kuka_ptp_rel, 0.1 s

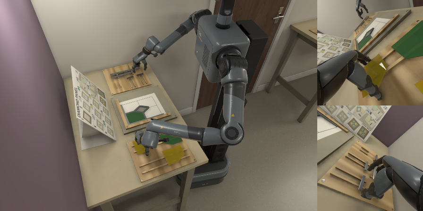R joints -24 65 -14 125 25 -43 39, 437 -351 56, 1 0 -100, 100 8 1, 41, tips 17 7 124, 27 86 125, 6 44 75, -13 40 67. L joints 11 59 -30 103 87 -55 -62, 495 259 16, 11 0 -99, -21 98 -2, 96, tips 17 9 123, 29 -103 124, 6 -104 124, -13 -40 66. Torso joints 799. Base. Camera 539 942 1061, -12 -67 -73, -98 18 0

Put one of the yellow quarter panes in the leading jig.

R: GRIP(41.2)
L: GRIP(85.4)
